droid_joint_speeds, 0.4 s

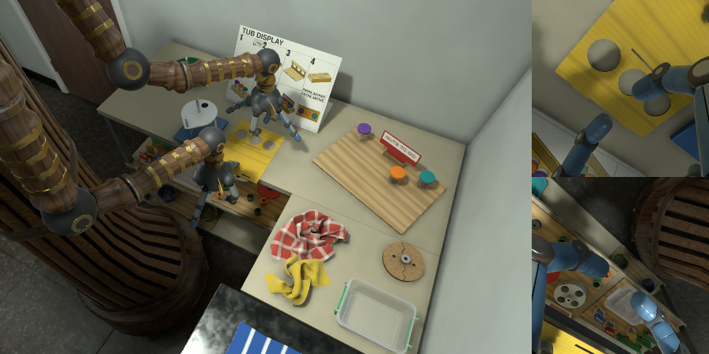R joints -56 -11 25 91 4 -84 -106, 402 -105 5, -4 -4 -100, -73 68 0, 39, tips 0 -29 163, 146 0 157, 0 29 162, -145 0 158. L joints -59 33 79 72 -29 -84 34, 626 91 83, -5 -6 -100, -69 -72 8, 37, tips 0 30 163, 144 0 159, 0 -27 161, -146 0 158. Torso joints 704. Base. Camera 348 -776 1099, 18 53 -83, 96 -29 3

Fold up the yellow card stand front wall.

[0.00, 0.00, 0.00, -0.01, 0.00, 0.00, 0.00, 0.80, 0.000, 0.000, 0.000, 0.000, 0.000, 0.000, 0.000, 0.000, 0.000, -0.002, -0.001, -0.001, 0.38, 0.12, -0.07, -0.30, -0.07, 0.02, -0.15, 0.85, 0.000, -0.009, 0.000, 0.000, 0.000, 0.000, 0.000, 0.006, 0.001, 0.000, 0.000, 0.000, 0.002, 0.000, 0.000, 0.000]
